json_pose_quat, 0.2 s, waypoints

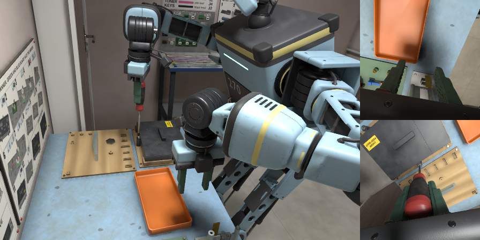R 470 -15 1043, 2 -1 -100, 37 93 0, 29. L 392 321 960, 0 0 -100, -100 2 0, 50. Base. Camera 599 758 1399, -30 -82 -48, -95 29 9
{"right": {"position": [0.470, -0.015, 1.043], "rotation": [0.008, 0.187, 0.982, -0.001], "gripper": 0.029}, "left": {"position": [0.392, 0.321, 0.960], "rotation": [0.001, 0.702, -0.712, 0.000], "gripper": 0.050}, "base": [0.000, 0.000, 0.000]}

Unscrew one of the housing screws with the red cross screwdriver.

{"right": {"position": [0.469, -0.015, 1.039], "rotation": [0.013, -0.084, 0.996, 0.000], "gripper": 0.000}, "left": {"position": [0.392, 0.320, 0.959]}}
